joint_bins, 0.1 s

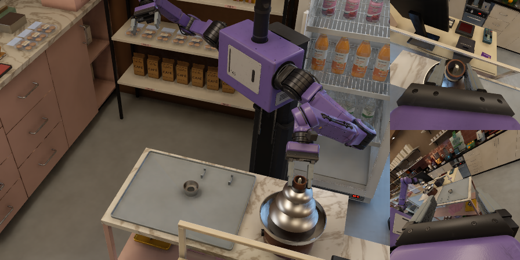R joints 143 117 79 124 114 80 -36, 379 -341 380, 59 77 -23, 70 -63 -32, 94. L joints 149 110 62 121 11 108 11, 440 598 278, 59 55 -59, 69 -73 0, 46. Torso joints 791. Camera 1274 1179 1319, -46 -61 -65, -79 61 0

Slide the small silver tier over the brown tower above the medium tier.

128 128 128 128 128 128 128 255 128 128 128 128 128 129 128 199 128
